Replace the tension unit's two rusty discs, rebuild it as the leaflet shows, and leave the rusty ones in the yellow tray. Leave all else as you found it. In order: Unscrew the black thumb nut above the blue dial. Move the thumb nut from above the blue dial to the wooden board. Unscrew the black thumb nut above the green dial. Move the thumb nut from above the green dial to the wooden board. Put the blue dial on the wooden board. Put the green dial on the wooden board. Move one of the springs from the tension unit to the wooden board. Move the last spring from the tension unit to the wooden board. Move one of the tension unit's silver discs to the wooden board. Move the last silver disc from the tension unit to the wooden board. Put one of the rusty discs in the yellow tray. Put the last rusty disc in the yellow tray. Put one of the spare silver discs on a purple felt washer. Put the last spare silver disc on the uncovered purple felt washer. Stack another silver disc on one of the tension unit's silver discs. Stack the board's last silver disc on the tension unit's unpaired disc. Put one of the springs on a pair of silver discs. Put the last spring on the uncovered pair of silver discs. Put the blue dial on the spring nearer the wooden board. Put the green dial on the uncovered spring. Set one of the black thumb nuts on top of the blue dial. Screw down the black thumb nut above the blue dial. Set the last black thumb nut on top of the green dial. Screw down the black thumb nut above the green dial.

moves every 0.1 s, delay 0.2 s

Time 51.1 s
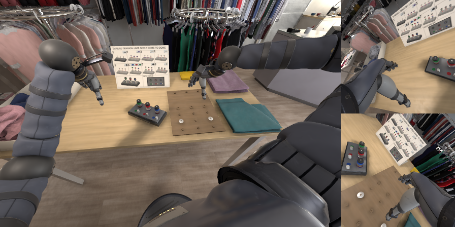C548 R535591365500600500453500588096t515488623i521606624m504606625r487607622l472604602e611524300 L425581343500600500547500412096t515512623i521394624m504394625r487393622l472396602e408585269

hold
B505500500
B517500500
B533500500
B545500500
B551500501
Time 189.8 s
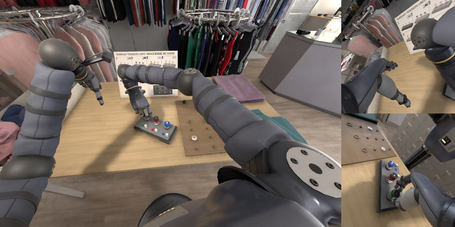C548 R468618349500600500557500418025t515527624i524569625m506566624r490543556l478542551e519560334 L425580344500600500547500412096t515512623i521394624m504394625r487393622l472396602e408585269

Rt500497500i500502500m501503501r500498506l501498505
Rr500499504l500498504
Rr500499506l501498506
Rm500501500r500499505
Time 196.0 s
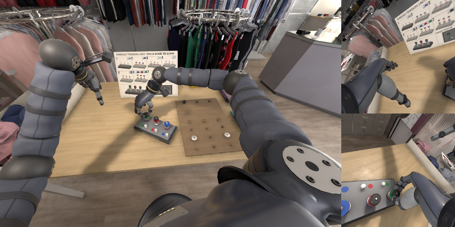C548 R468618349501600500413501452017t517531624i524563625m507564624r490542556l478542551e561564338 L425580344500600500547500412096t515512623i521394624m504394625r487393622l472396602e408585269

R499500499499459500500e457501500
R499500499499459500500e456499498
R499500500500459500500
R499500500501459499500
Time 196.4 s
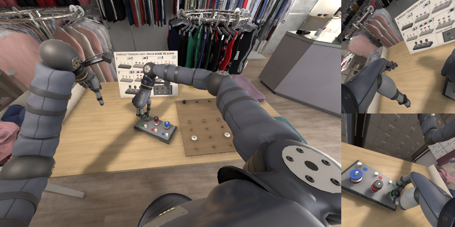C548 R468618350500600500457500410017t517531624i524563625m507564624r490542556l478542551e545565339 L425581344500600500547500412096t515512623i521394624m504394625r487393622l472396602e408585269

R499500499500460499500
R500500499500462499500t498513496
R500500499500465500500e474493493
R500500499500473500500e483492494
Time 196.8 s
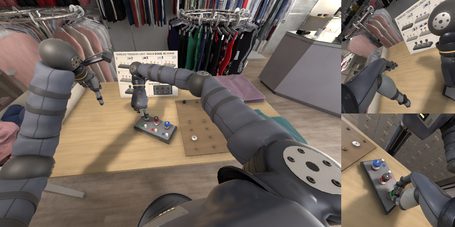C548 R468617350500600500516500401017t516531624i524563625m507564624r490542556l478542551e527564337 L425580344500600500547500412096t515512623i521394624m504394625r487393622l472396602e408585269

R499500499500482499500
R499500499500491499500
R500500499500497500500
hold
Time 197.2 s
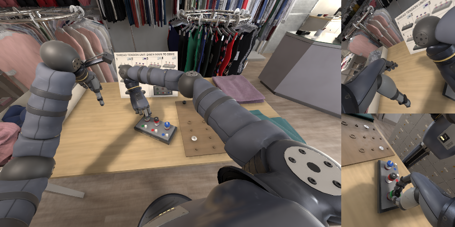C548 R468619350500600500554500416017t516531624i524563624m507564624r490542556l478542551e519562334 L425581344500600500547500412096t515512623i521394624m504394625r487393622l472396602e408586269

hold
Rt499509497i499497499m500495498
Rt500503500i500499500m500499500
Rt500499500i500501500m500501500
Rt500498500i500503500m500503500
Rt500497500i500504500m500504500
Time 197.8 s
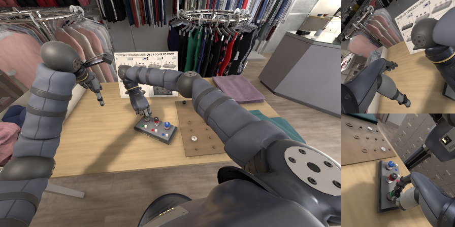C548 R468619349500600500556500417019t516530624i523563625m507564625r490542556l478542551e519562334 L425581344500600500547500412096t515512623i521394624m504394625r487393622l472396602e408586269

Rt499496500i500505500m500505500
Rt499495500r500498503l500499501
Ri500503501m500503501r500498506l501498505
Ri500502501l500498504
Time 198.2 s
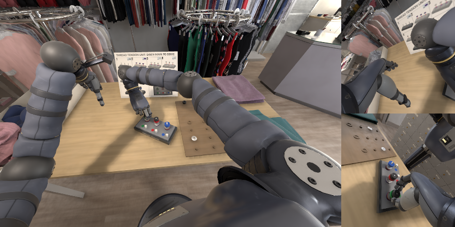C548 R468619349500600500556500417028t516526624i523568625m507569625r490542556l478542551e519562334 L425581344500600500547500412096t515512623i521394624m504394625r487393622l472396602e408586269

hold
Ri500501500r500500502l500499504
Rr500500502
R499500500500502500500r500500502l501500504e500495500
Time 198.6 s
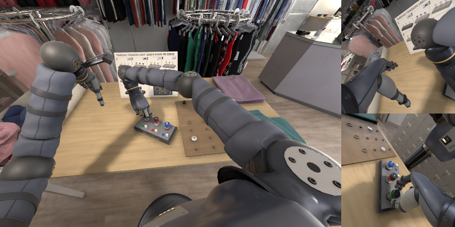C548 R468619349500600500556500417033t515523624i524571626m507571625r490540562l478539555e519562334 L425581344500600500547500412096t515512623i521394624m504394625r487393622l472396602e408586269

R499500500500509500500r500500502e503493501
R500500500500518500500r500500502e509498504
R501500500500529500500e519502507
R501501500500538500500e529505509
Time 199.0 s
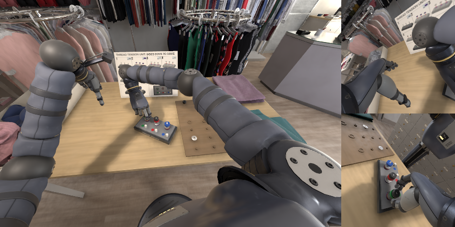C548 R468618349500600500548500412033t515523624i524571625m507571625r490540565l479539560e519561334 L425581344500600500547500412096t515512623i521394624m504394625r487393622l472396602e408586269

R501499501500544501500e540503510
R501500500500548501500e549506509
R501500499500549500500
R501499499500549500500
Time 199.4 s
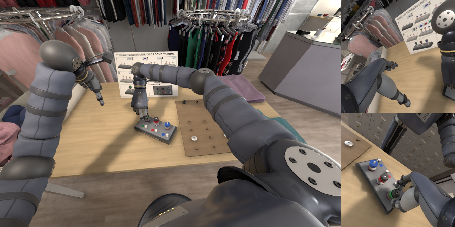C548 R468619350500600500490500400033t515523624i524571625m507571625r490540566l479539560e531562337 L425581344500600500547500412096t515512623i521394624m504394625r487393622l472396602e408586269

R500498500500549501500
R500499500500549501500e546494498
R500500500500547501500e541488496
R500500499500544501500e534485495
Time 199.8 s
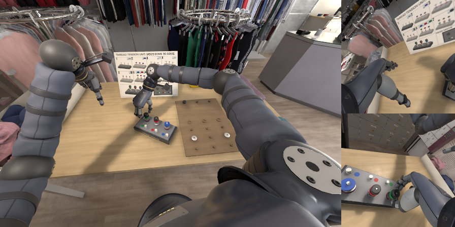C548 R468618350501600500425501434033t515523624i524571625m507571625r490540566l479539560e553563339 L425581344500600500547500412096t515512623i521394624m504394625r487393622l472396602e408585269

R500500499500540501500e524483496
R500499499501535501500
R501500499500533501500
R500500499500532501500e506491498
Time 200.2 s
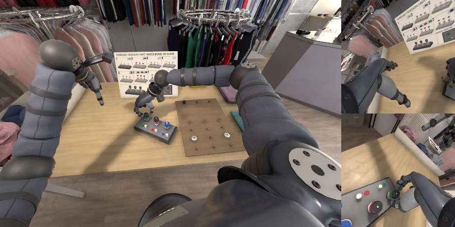C548 R468618350501600500400501492033t515523624i524571625m507571625r490540566l479539560e567557338 L425581344500600500547500412096t515512623i521394624m504394625r487393622l472396602e408585269

R500500499500532500500e501507500
R500499499500534499500e499522501 Le500498500
R500499500500540500500e491528502 Le499499499
R499501501500545500500e480521504
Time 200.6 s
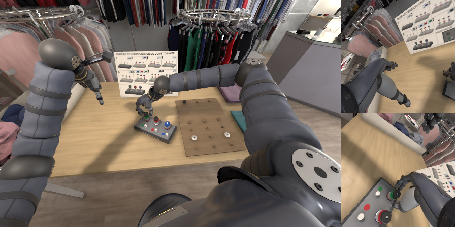C548 R468618349500600500408500540033t515523624i524571625m507571625r490540566l479539560e570554337 L425580344500600500547500412096t515512623i521394624m504394625r487393622l472396602e408586269

R499500501500546500500
R499499500501543500500
R499499500501534499500
R500500500500523499500
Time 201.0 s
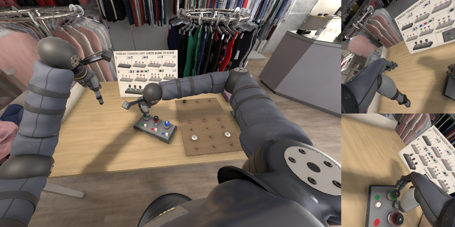C548 R468617349499600500452500588033t515523624i524571625m507571625r490540566l479539560e562561338 L425579343500600500547500412096t515512623i521394624m504394625r487393622l472396602e408584269

R501501500500513499500
hold
hold
R500500499t500503500i500497500m500496500
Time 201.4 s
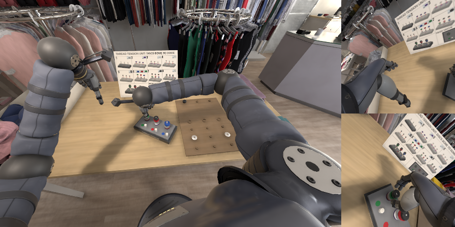C548 R468617349500600500481499598033t515523624i524571625m507571625r490540566l479539560e553563339 L425579344500600500547500412096t515512623i521394624m504394625r487393622l472396602e408584269

Rt500502500i500498500m500498500
Rt500508499i500496499m499496499r500500499l500500498
Rt499500500i500499500m500499500r500500501l500500499
Rt500505499i500497499m500496499r500500499
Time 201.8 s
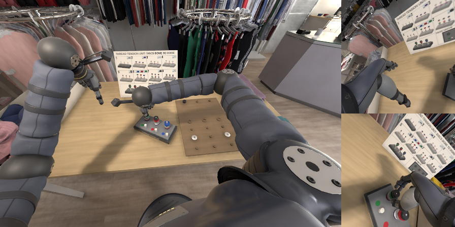C548 R468617349500600500481500598029t515525624i524569625m507568625r490540566l479539560e553563339 L425579344500600500547500412096t515512623i521394624m504394625r487393622l472396602e408584269

Rt501510497i499494499m500493498r500500497l500500498
Rt501512497i499493499l501500497
Rt501512497m500495498r500500497
Rt501512497i500495499r500500497l501501498
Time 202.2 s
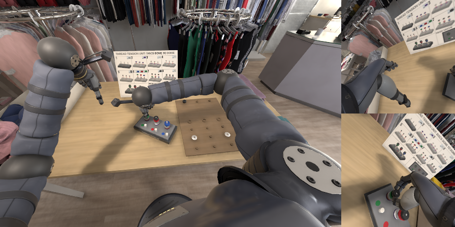C548 R468617349500600500481500598019t515530623i523565624m506563624r490540564l479539558e552563339 L425579344500600500547500412096t515512623i521394624m504394625r487393622l472396602e408584269

Rt501514496i500493498m500494498l500500498
R499499501500499500500r500500497l500500498
R499499501500494500500i499493498m499494498l500500498
R499499500500487500500t502515496r500501497l500501498
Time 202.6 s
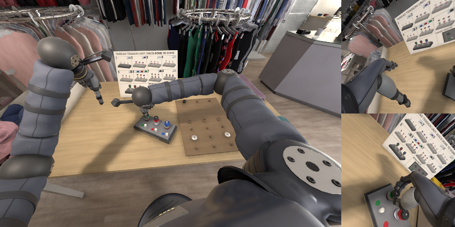C548 R468617349500600500481500598018t515530623i524564625m507563624r490540560l479539555e552563339 L425579344500600500547500412096t515512623i521394624m504394625r487393622l472396602e407584269

R500499500500477500500l500501498e521495498
R500499500500469500500e527493497
R500499500500464501500r499501499l500501499e529494496
R500499500499461501500
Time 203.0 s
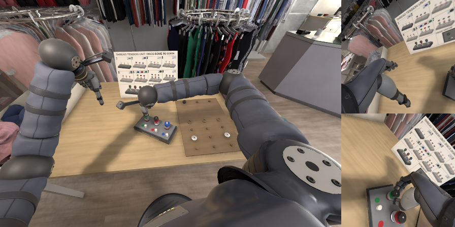C548 R468618349501600500456500590018t516530624i524564625m506562624r490541557l479540552e558564339 L425581344500600500547500412096t515512623i521394624m504394625r487393622l472396602e408585269

R499499500499460500500t501512497m500495499r500501499l500501499
R499499500500460500500t500511497i499494499m500496499r500501499
R499499500500461501500t500513496r500502499
R499499500500463501500
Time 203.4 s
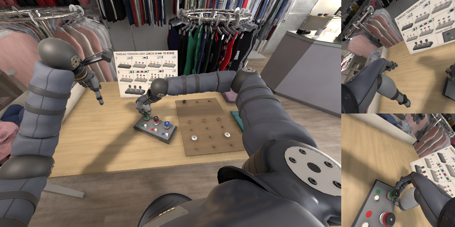C548 R468617349501600499413501550018t516530624i524564625m506562624r490542556l478542551e568561337 L425580343500600500547500412096t515512623i521394624m504394625r487393622l472396602e407585269

R500500500500463500500i499493498m501495498
R499500500500462500500t500512497m501496499
R499500499500460500500t500511497i499494498
R500500499500459500500t500510497m500497499e476508504
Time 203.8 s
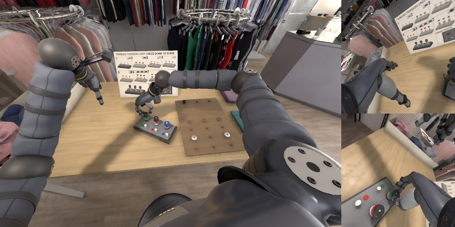C548 R468617350501600500400500495017t516530624i524564625m506562624r490543556l478542551e569561337 L425580344500600500547500412096t515512623i521394624m504394625r487393622l472396602e407585269

R500500499500459500500t499509498i499495499e471505504
R500500499500459500500i499496499e466505503
R500500499500459500500t499508498m500497499e462503502
R500500499500459499500
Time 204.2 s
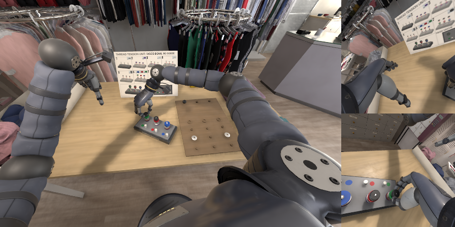C548 R468617349500600500421500438018t516530624i523564625m507562625r490543556l478542551e560565338 L425580344500600500547500412096t515512623i521394624m504394625r487393622l472396602e408585269

R500500499500459499500t499507498i500496499m500498499
R500500499501460499500r500500501l500500501
R500500500501460499500t499506498r500499501
R501500500501459499500m500498500e460492494
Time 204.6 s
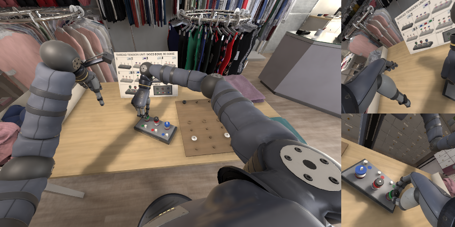C548 R468618349499600499472499404018t515530624i524564625m507562625r490543556l478542551e542567339 L425581344500600500547500412096t515512623i521394624m504394625r487393622l472396602e408585269

R501500500501460499500t499507499e464489493
R501500500501463498500t500509498i499495499m500497499e470487492
R501500500501470498500t500510498m500496499e478489493
R501500500501478499500t500508498m500497499r500501499e485494496
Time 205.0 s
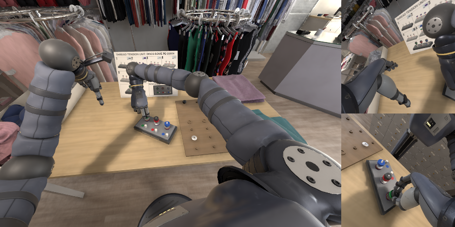C548 R468617349499600499531500405018t515530624i524564625m507563625r490543557l478542551e526564336 L425581344500600500547500412096t515512623i521394624m504394625r487393622l472396602e408585269

R501501500500487499500t500506499i499496499
R501501500500495499500t500504499i499497499m500499499r500500501
Rt500503499i499498499m500499500r500499502l501499502
Rt500503499r500498503l501499503
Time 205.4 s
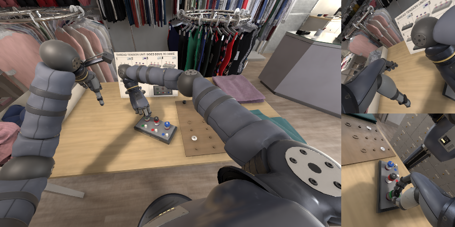C548 R468618349500600499556500417018t515530624i524564625m507562625r490543556l478542551e519561334 L425581344500600500547500412096t515512623i521394624m504394625r487393622l472396602e408585269

Rr500499502l500500501
Rt500501500i500499500m500500499
Rt500500501i501500500r500501499l500500498
Rt500499500i500502500m500502500l500500499
Rt500497500i500503500m500503501r500501498
Rt500496499i500504500m500504500
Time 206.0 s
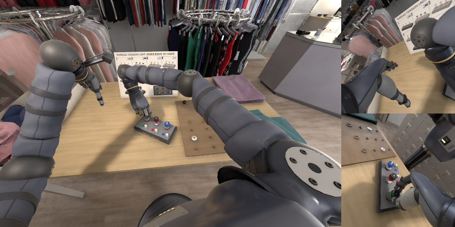C548 R468618349500600500556500417021t515528625i524564625m506563625r490542559l478541552e519561334 L425581344500600500547500412096t515512623i521394624m504394625r487393622l472396602e408585269

Rt500495500i500505500m500507500r500499502l500500502
Rr500499502l501499504
Rr500497504l500500503
Ri500501500r500497504l501498503
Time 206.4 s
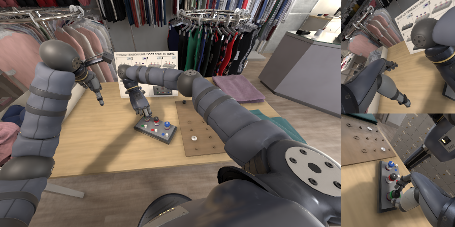C548 R468618349500600500556500417031t515524624i524570625m506569625r490542559l478541553e519561334 L425581344500600500547500412096t515512623i521394624m504394625r487393622l472396602e407585269

Rl501498503
Rr500500502l501499503
Rr500500502
R500500500500505500500r500501501
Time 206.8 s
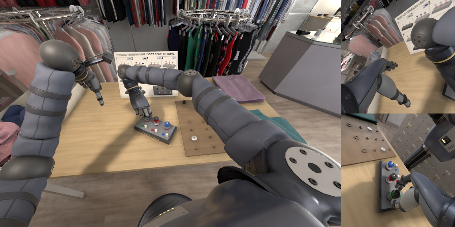C548 R468618349500600500556500417034t515522625i524571625m506571625r490539563l479539558e519561334 L425581344500600500547500412096t515512623i521394624m504394625r487393622l472396602e408585269

R500501500500513500500r500501501l500500501
R500501500500524500500r500501501
R500500499500534501500
R501499500500541501500e536502510
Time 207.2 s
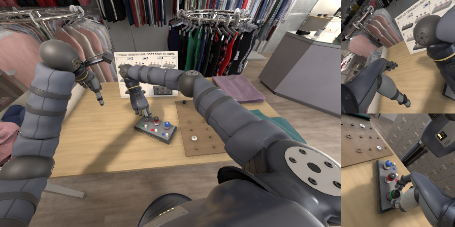C548 R468618349500600500544500410034t515522625i524571625m506571625r490540565l479539559e520562334 L425581344500600500547500412096t515512623i521394624m504394625r487393622l472396602e408585269

R501500501500546500500e543501509
R501500500500549500500e548503508
R501499500500549500500e552502505
R500499500500549501500e551499502
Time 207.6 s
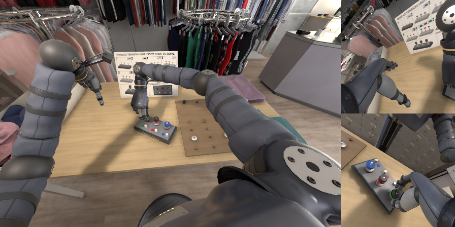C548 R468618349501600500481501402034t515522625i524571625m506571625r490540565l479539560e534563338 L425581344500600500547500412096t515512623i521394624m504394625r487393622l472396602e407585269

R500499499500549501500e549497499
R501499499500549501500e546492496
R500500499500549501500e539486495
R499499499501544501500e528478496
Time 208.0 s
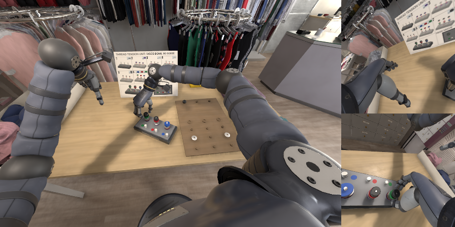C548 R468617349501600500419501441034t515522625i524571625m506571625r490540565l479539560e555562339 L425580344500600500547500412096t515512623i521394624m504394625r487393622l472396602e407585269

R500500499500537501500e519479496
R500499500500534501500
R500500499500533500500
R500500499500532500500e501502500
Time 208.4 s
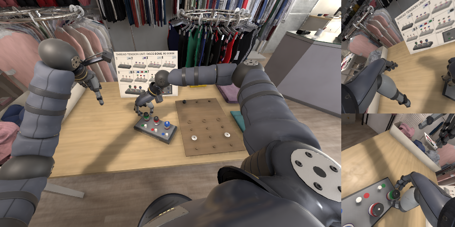C548 R468617349500600500400500501034t515522625i524571625m506571625r490540565l479539560e568554338 L425580344500600500547500412096t515512623i521394624m504394625r487393622l472396602e408584269

R500500499500532500500e501521501
R500500501500537500500e495530501 Le500501500
R500500501500544500500e484524503
R499499501501547500500
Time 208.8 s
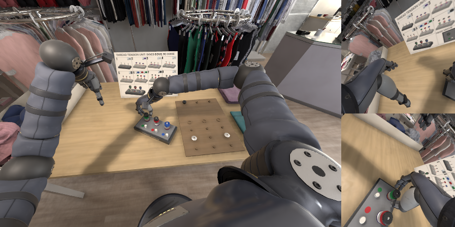C548 R468618349501600499413501549034t515522625i524571625m506571625r490540565l479539560e569555337 L425581344500600500547500412096t515512623i521394624m504394625r487393622l472396602e407585269

R499499499501544500500
R500499499501536500500
R500501500500527499500
R500501500500517499500
